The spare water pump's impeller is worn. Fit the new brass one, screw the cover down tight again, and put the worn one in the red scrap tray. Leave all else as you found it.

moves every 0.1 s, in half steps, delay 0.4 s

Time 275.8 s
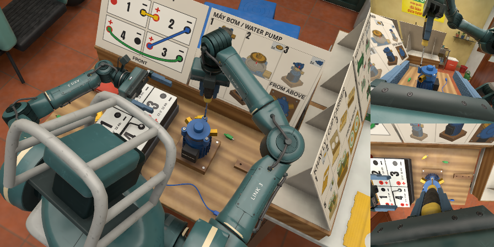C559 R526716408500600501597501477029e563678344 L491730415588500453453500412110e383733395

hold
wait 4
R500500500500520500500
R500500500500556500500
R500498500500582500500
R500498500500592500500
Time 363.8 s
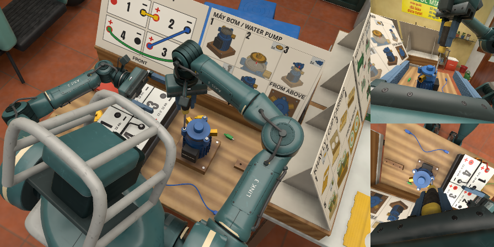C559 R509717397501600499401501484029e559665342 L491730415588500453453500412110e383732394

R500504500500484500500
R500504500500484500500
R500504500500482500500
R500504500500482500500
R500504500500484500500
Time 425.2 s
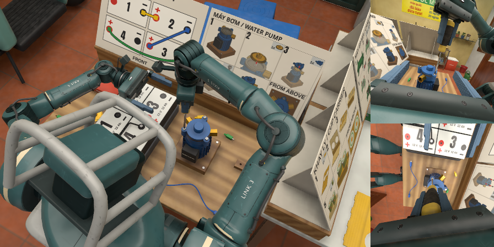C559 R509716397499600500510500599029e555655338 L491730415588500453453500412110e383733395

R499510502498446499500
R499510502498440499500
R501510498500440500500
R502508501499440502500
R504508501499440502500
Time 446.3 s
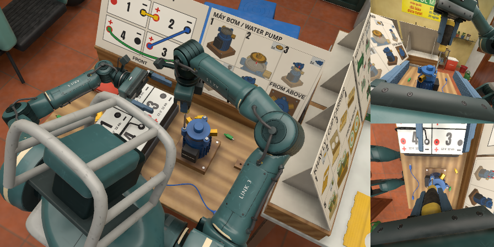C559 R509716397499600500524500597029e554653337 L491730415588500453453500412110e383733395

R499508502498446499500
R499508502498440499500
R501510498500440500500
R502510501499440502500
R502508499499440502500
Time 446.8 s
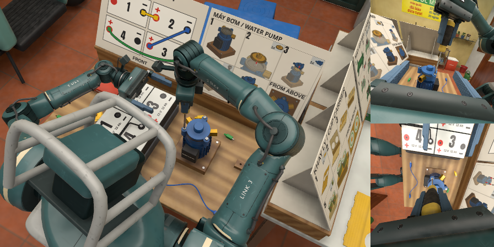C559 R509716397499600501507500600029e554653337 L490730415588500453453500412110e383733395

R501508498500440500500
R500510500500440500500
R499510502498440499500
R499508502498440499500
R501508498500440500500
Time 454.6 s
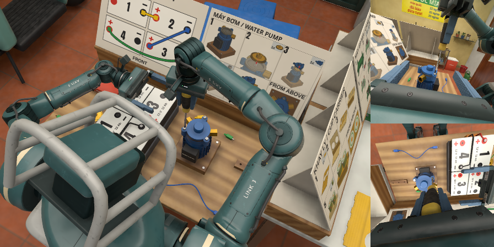C559 R509715397499600499414500551029e556657339 L491730415588500453453500412110e383733395

R500500500500592500500
R500500500500592500500
R500498500500592500500
R499498502498572499500
R500500500500536500500
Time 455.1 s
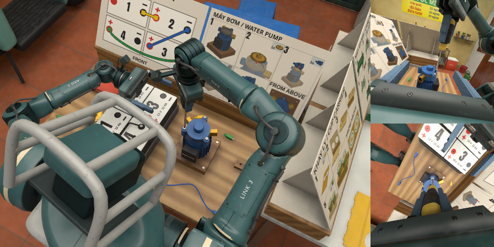C559 R509714397499600500473500596029e554653337 L491730415588500453453500412110e383733395

hold
hold
hold
hold
hold
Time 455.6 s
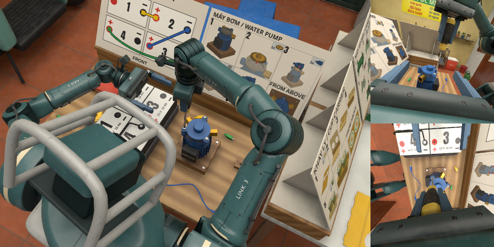C559 R509714397499600500531500595029e552649335 L491730415588500453453500412110e383733395

hold
R498500501
hold
hold
hold
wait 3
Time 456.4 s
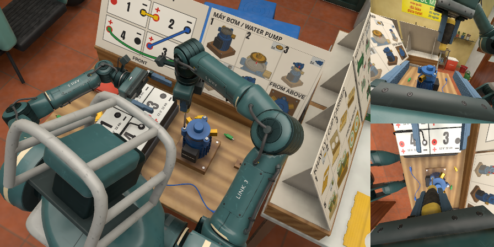C559 R509715397499600500531500595029e551649335 L491730415588500453453500412110e383733395

hold
hold
R500502500
R500504500
R500506500
R500506500
R500506500
R500506500
hold
R502506501
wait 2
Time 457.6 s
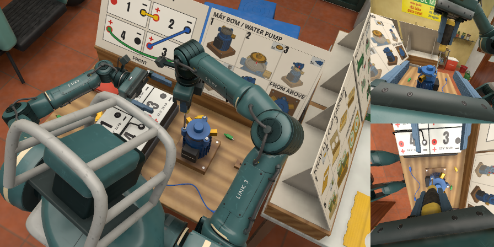C559 R509715397499600501531500595029e551649336 L490730415588500453453500412110e383733395

hold
R500506500
R500508500
hold
hold
R501508502498488499500
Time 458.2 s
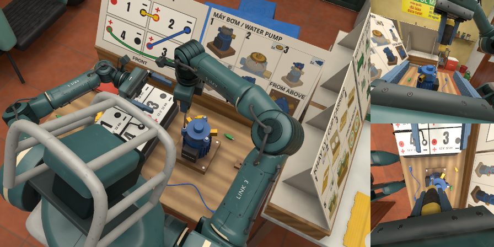C559 R509715397499600501531500595029e552649336 L490730415588500453453500412110e383733395

R501510502498464499500
R502510501500446500500
R500508500500440500500
R502508501500440500500
R498508499501440498500
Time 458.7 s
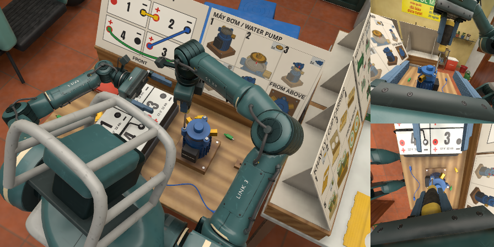C559 R509716397499600500525500597029e552650336 L490730415588500453453500412110e383733395

R502510501500440500500
R502508501500440500500
R502508501500440500500
R502510501500440500500
R502510501500440500500
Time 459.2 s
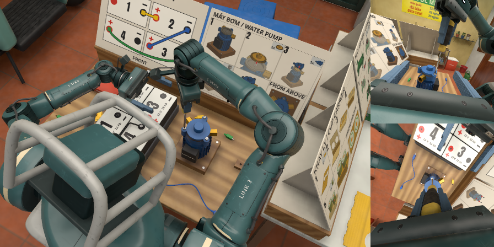C559 R509716397500600500472500596029e554653337 L490730415588500453453500412110e383733395

R502508501500440500500
R502508501500440500500
R502508501500440500500
R502510501500440500500
R498508499501440498500
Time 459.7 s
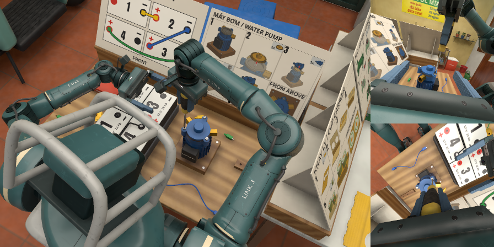C559 R509716397499600499426500567029e556657339 L490730415588500453453500412110e383733395

R498508499501442498500
R502510501500440500500
R504508501499440502500
R499508502498440499500
R501510502498440499500
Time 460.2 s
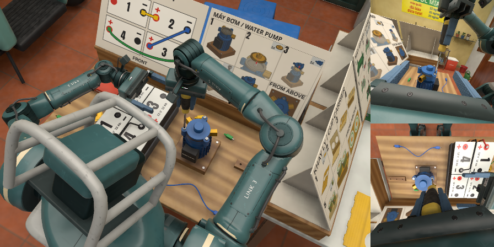C559 R509716397501600499401501515029e558661340 L490730415588500453453500412110e383733395

R502508501500440500500
R500508500500440500500
R500510500500440500500
R500510500500440500500
R500508500500440500500
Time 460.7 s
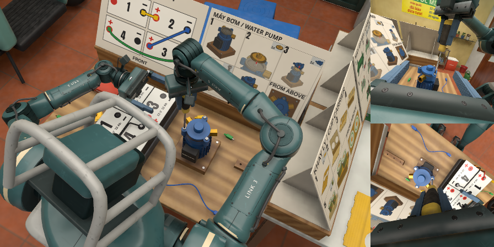C559 R509716397501600499406500466029e558664341 L490730415588500453453500412110e383733395

R500508500500440500500
R500508500500440500500
R503510503498440501500
R503510503498440501500
R502508499500440500500
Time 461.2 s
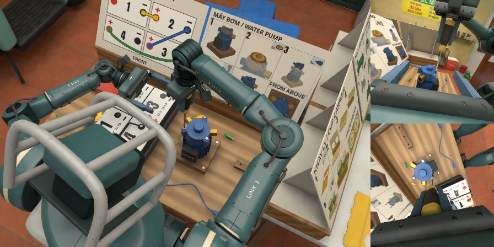C559 R509716397501600500437501422029e559667342 L491730415588500453453500412110e383733395

R500508500500440500500
R499510502498440499500
R499510502498440499500
R501508498500440500500
R501508498500440500500
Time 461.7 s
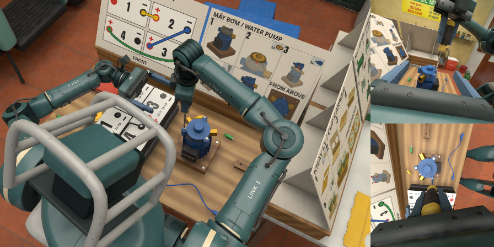C559 R509716397501600501486501401029e560670343 L490730415588500453453500412110e383733395

R501510498500440500500
R499510502498440499500
R502510501498440499500
R500508500498440499500
R501508498500440500500
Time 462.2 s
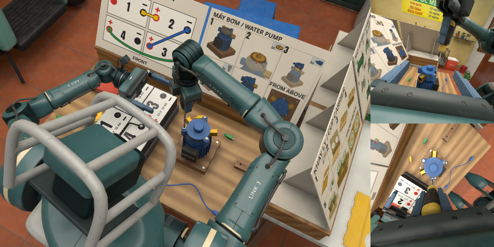C559 R509716397501600501544501410029e560673344 L490730415588500453453500412110e383733395

R499510502498440499500
R500510500498440499500
R500510500498440499500
R504504499499454502500
R504498499499482502500
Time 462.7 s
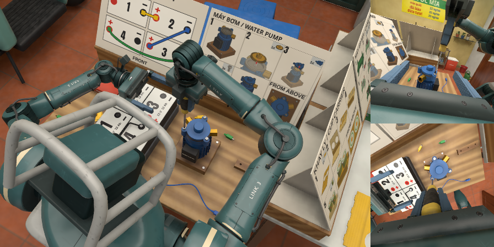C559 R509716397501600501584500446029e561675344 L490730415588500453453500412110e383733395

R501498502498502499500
R498498501499508498500
R500498500500508500500
R502496499
R502494499
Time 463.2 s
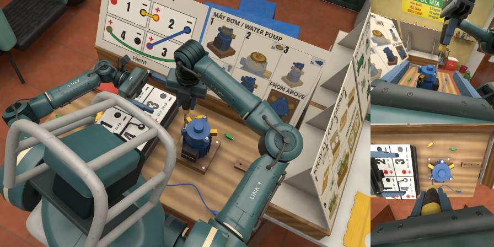C559 R509715397500600501596501472029e561676344 L491730415588500453453500412110e383733395

R500494500
hold
R500498500
R500498500
hold
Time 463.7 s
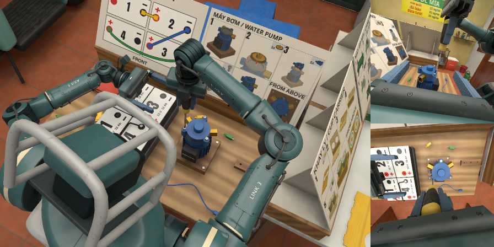C559 R509715397500600501595501469029e561676344 L491730415588500453453500412110e383733395

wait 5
R500500500500520500500
R500500500500554500500
R501500498500576500500
R501500498500584500500
R500500500500586500500
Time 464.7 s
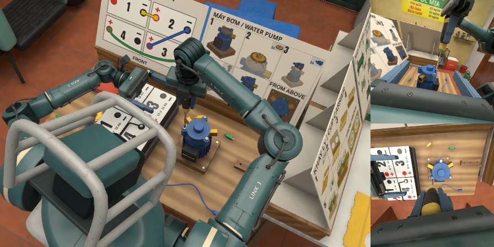C559 R509714397500600501595501469029e561675344 L491730415588500453453500412110e383733395

R500500500500588500500
R500498500500586500500
R500498500500586500500
R500500500500588500500
R500500500500588500500
